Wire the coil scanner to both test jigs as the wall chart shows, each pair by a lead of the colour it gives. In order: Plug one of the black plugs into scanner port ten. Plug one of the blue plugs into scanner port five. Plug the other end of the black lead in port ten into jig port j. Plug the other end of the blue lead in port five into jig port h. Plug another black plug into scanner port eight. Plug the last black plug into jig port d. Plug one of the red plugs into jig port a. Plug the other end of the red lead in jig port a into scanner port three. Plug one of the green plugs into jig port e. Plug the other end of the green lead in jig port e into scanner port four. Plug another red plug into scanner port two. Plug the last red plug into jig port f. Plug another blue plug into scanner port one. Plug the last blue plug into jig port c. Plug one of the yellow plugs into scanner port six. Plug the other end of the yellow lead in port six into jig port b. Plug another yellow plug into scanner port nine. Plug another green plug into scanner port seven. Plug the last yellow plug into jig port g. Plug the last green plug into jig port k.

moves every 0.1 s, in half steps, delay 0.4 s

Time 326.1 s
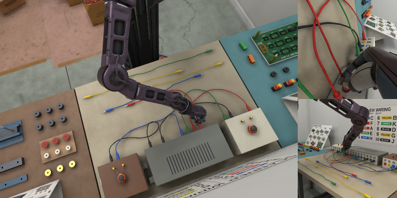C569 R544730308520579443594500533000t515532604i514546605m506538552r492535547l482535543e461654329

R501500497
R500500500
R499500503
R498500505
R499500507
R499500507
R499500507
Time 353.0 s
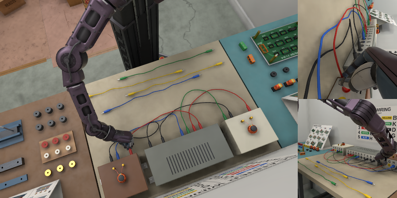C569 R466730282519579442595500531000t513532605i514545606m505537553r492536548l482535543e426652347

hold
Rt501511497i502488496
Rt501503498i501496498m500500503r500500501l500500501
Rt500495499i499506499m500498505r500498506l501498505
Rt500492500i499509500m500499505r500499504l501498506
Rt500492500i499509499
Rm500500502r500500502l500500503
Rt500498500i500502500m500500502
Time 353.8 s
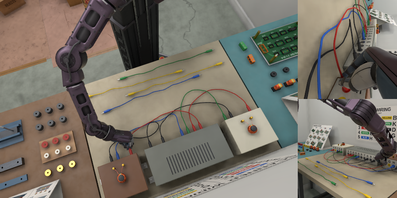C569 R465730282519579442595500531000t513532605i514546606m505537555r492535548l482535543e426651347

hold
Ri500499500m500500502r500500502
Rm500500502
hold
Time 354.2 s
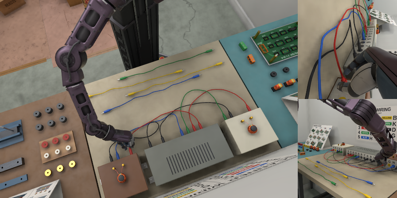C569 R465730282519579442595500531009t513524604i513555605m505536559r492534553l483533549e426651347

hold
R500490504
R498478510
R493468523498508501500
R491466537500516500500
R489466552500524500500
R488468559500530500500
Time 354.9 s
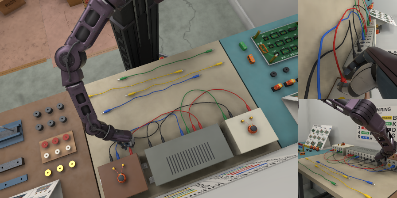C569 R465729283519579442595500531009t513524604i513555605m505536562r492534555l483533550e425651347

R485476558500534500500
R484486550502536499500
R483496539502536499500
R482502533502536499500
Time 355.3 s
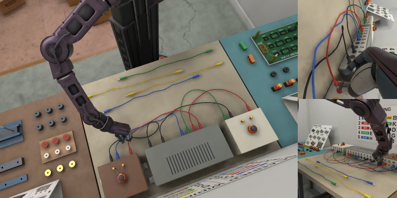C569 R463723290512579440598500520009t513524604i513555605m505536562r492534555l483533550e417642351

R483504530502534499500
R486504531502536499500
R488504530502536499500
R486506531502536499500
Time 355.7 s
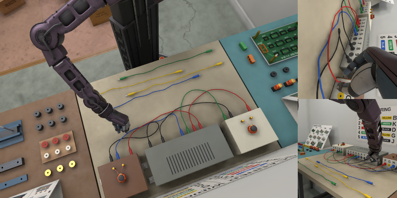C569 R459721299498580440600499496009t513524604i513555605m505536562r492534555l483533550e409638361

R486506531502534499500
R486504531502534499500
R487504528502536499500
R487504528502536499500
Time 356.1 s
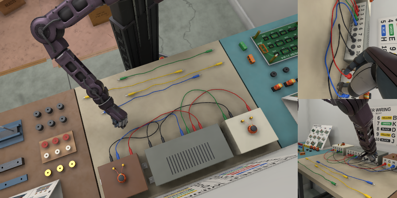C569 R456721304485581443596499472009t513524604i513555605m505536562r492534555l483533550e406641371

R487504528502536499500
R485504529502534499500
R486504527502534499500
R486504527502534499500
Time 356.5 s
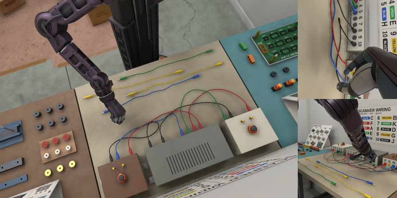C569 R452723310472582449587499450009t513524604i513555605m505536562r492534555l483533550e406646380

R486506527502536499500e514528540
R485508529502536499500
R480514534501536502500
R478520537500534504500
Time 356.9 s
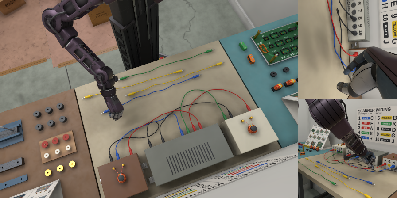C569 R449723316462583458573499432009t513524604i513555605m505536562r492534555l483533550e407652390

R477528540499532507500
R480536536497526508500
R487540524497518508500
R493542512496510506500
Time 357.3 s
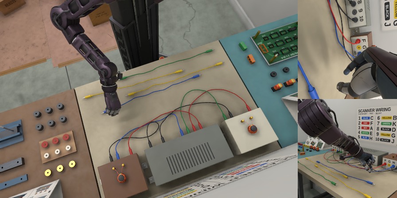C569 R445725322454583469555499416009t513524604i513555605m505536562r492534555l483533550e410658398

R497536504498504505500
R499528503
R503514501
R503506501
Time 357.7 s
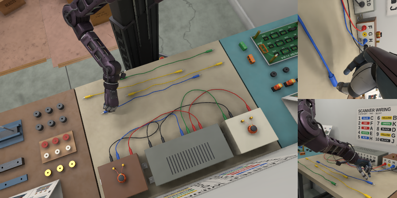C569 R440732328446580475541500409009t513524604i513555605m505536562r492534555l483533550e418665408

hold
hold
hold
hold
